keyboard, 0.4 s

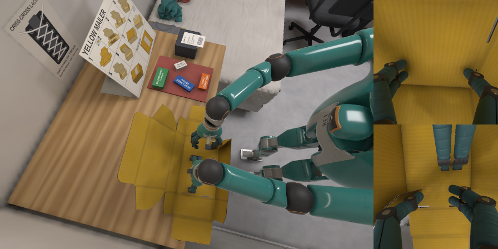R 107 685 162, -3 97 -26, -99 0 14, 45, tips 0 -31 146, 12 31 147, -12 31 147. L 57 721 48, -14 99 4, -15 2 -99, 103, tips 0 60 146, 12 -59 147, -12 -59 146. Base. Camera 741, 5 94 34, 100 -5 0

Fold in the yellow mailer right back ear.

R> a31 r55 w52 j3 z7 thumb 0 -3 0 index 0 4 0 middle 0 3 0
